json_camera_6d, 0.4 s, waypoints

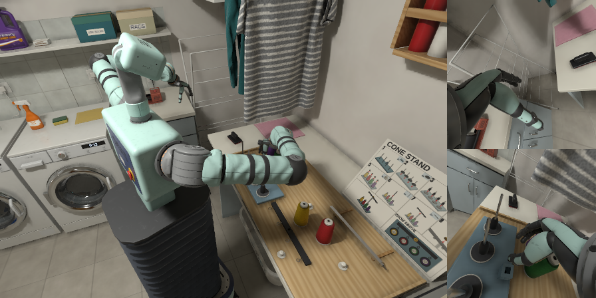R 186 27 1170, -24 79 57, 2 -58 81, 35, tips 12 16 105, 20 63 106, 5 63 105. L -211 -286 1348, 6 80 60, -54 53 -65, 81, tips 13 10 103, 18 -89 104, 3 -90 105. Base. Camera 861, -6 -80 -60
{"right": {"position": [0.186, 0.027, 1.170], "rotation": [-0.970, -0.210, -0.124, 0.021, -0.581, 0.814], "gripper": 0.035, "thumb": [0.012, 0.016, 0.105], "index": [0.020, 0.063, 0.106], "middle": [0.005, 0.063, 0.105]}, "left": {"position": [-0.211, -0.286, 1.348], "rotation": [0.838, 0.289, -0.464, -0.543, 0.529, -0.652], "gripper": 0.081, "thumb": [0.013, 0.010, 0.103], "index": [0.018, -0.089, 0.104], "middle": [0.003, -0.090, 0.105]}, "base": [0.000, 0.000, 0.000]}

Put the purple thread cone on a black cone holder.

{"right": {"position": [0.233, -0.029, 1.183], "rotation": [-0.970, -0.190, 0.154, 0.237, -0.580, 0.779], "gripper": 0.035, "thumb": [0.012, 0.016, 0.105], "index": [0.020, 0.063, 0.106], "middle": [0.005, 0.063, 0.105]}, "left": {"position": [-0.211, -0.286, 1.348], "rotation": [0.837, 0.289, -0.464, -0.543, 0.533, -0.648], "gripper": 0.081, "thumb": [0.013, 0.010, 0.103], "index": [0.018, -0.089, 0.104], "middle": [0.003, -0.089, 0.105]}, "base": [0.000, 0.000, 0.000]}
